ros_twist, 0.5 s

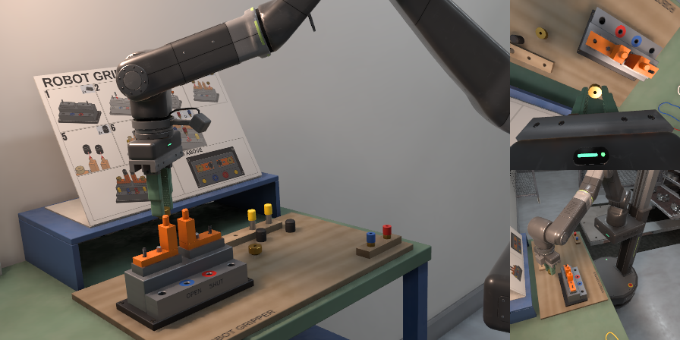R 664 271 1005, 0 0 -100, -30 96 0, 24. Base. Camera -28 998 1308, 55 -80 -25, -83 -55 -6

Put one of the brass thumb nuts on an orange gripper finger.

twist: {linear: {x: -0.037, y: 0.076, z: 0.065}, angular: {x: -0.01, y: 0.00, z: 0.72}}
gripper: {position: 0.000}
cmd_vel: {linear: {x: 0.000, y: 0.000}, angular: {z: 0.000}}
